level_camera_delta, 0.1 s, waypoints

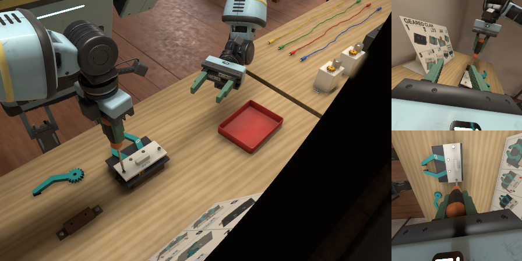R -168 484 436, 0 100 0, 78 0 -63, 29. L 37 491 580, -48 0 -88, -88 1 48, 60. Base. Camera 688, 1 74 68, 100 -2 0

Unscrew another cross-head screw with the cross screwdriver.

R501502500500447500471 L500501500500499500500 B499500500
